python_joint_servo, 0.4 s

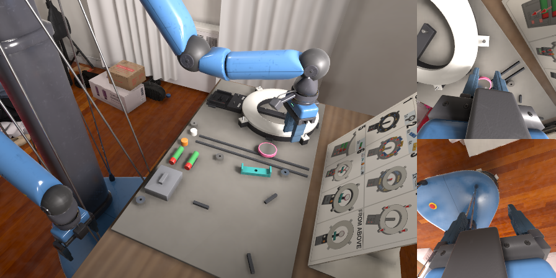R joints -2 -34 86 0 -52 2, 136 -214 553, 0 0 -100, 0 -100 0, 94. L joints 5 28 76 0 -104 37, 599 260 840, 0 0 -100, 67 -74 0, 34. Torso joints 659. Base. Camera 658 -408 1393, -32 65 -69, 88 47 3
right.servo_j([-0.034, -0.592, 1.500, -0.001, -0.909, 0.035])
right.gripper.move(0.094)
left.servo_j([0.084, 0.491, 1.331, -0.004, -1.822, 0.649])
left.gripper.move(0.034)
torso.move(0.659)
base.move(0.000, 0.000, 0.000)

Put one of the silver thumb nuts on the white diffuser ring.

left.servo_j([-0.076, 0.548, 1.211, 0.001, -1.755, 1.110])
